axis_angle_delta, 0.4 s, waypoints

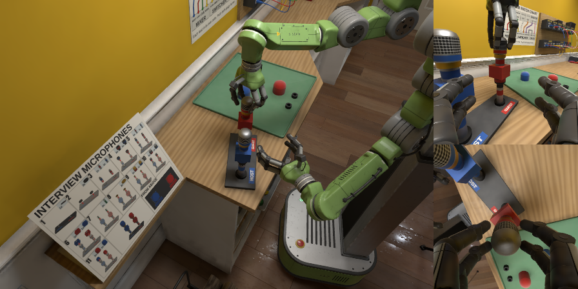R 486 21 230, 0 0 -100, 86 -52 0, 42, tips 18 -29 146, 18 29 146, -18 29 146, -18 -30 146. L 373 136 160, 61 -79 0, -79 -61 0, 97, tips 18 56 147, 18 -57 147, -18 -56 147, -18 56 147. Base. Camera 435 830 946, 12 -64 -76, -98 -20 0

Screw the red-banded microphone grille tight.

right position: 0.0 0.0 -0.1; rotation: -0.05 -0.28 0.96 0.9; gripper: 3.7; thumb: 0.0 0.3 0.0; index: 0.0 -0.4 0.0; middle: 0.0 -0.4 0.0; ring: 0.0 0.4 0.0
left position: 0.0 0.0 -0.1; gripper: 9.7; thumb: 0.0 0.0 0.0; index: 0.0 0.0 0.0; middle: 0.0 0.0 0.0; ring: 0.0 0.0 0.0
base: 0.0 0.0 0.0
